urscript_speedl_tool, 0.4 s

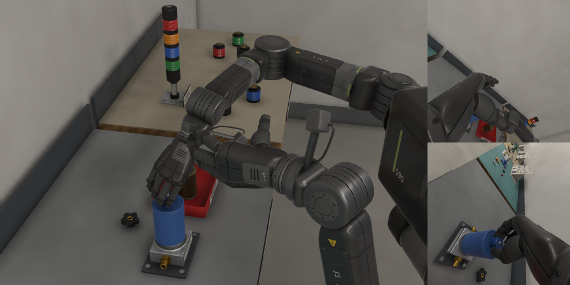R -106 748 878, -33 94 11, -33 -1 -95, 23, tips 15 28 124, 21 66 125, 4 68 125, -12 62 121, -28 64 109. L 21 433 676, -17 6 98, 98 -8 17, 96, tips 15 12 123, 21 -106 124, 4 -106 125, -13 -107 122, -28 -104 102. Camera 1775, -1 57 82, 100 1 0

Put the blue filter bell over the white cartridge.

speedl(in_tool([0.010, -0.001, 0.022, 0.00, 0.00, 0.00]), a=5) # right
rq_move(232) # right
set_thumb([0.000, 0.000, 0.000]) # right
set_index([0.000, 0.000, 0.000]) # right
set_middle([0.000, 0.000, 0.000]) # right
set_ring([0.000, 0.000, 0.000]) # right
set_little([0.000, 0.000, 0.000]) # right
speedl(in_tool([0.000, 0.000, 0.000, 0.00, 0.00, 0.00]), a=5) # left
rq_move(0) # left
set_thumb([0.000, 0.000, 0.000]) # left
set_index([0.000, 0.000, 0.000]) # left
set_middle([0.000, 0.000, 0.000]) # left
set_ring([0.000, 0.000, 0.000]) # left
set_little([0.000, 0.000, 0.000]) # left
